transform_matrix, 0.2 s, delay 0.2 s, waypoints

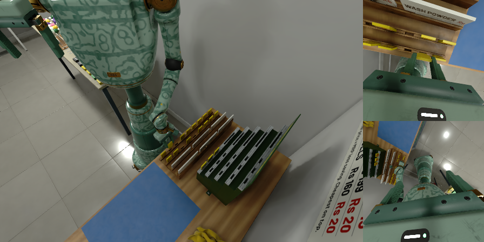R 342 -65 714, 0 0 -100, 0 -100 0, 110. L 286 225 101, 16 18 -97, 74 -67 0, 35. Base. Camera 728 337 959, -57 -4 -82, -3 100 -3
right matrix: 1.000 0.001 -0.002 0.342 0.001 -1.000 0.001 -0.065 -0.002 -0.001 -1.000 0.714; gripper: 0.110
left matrix: 0.650 0.743 0.160 0.286 0.722 -0.669 0.176 0.225 0.237 0.001 -0.971 0.101; gripper: 0.035
base: 0.000 0.000 0.000

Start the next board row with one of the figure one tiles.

right matrix: 1.000 0.000 -0.001 0.342 0.000 -1.000 0.000 -0.064 -0.001 0.000 -1.000 0.715
left matrix: 0.649 0.742 0.167 0.305 0.719 -0.670 0.184 0.278 0.248 0.000 -0.969 0.181; gripper: 0.000
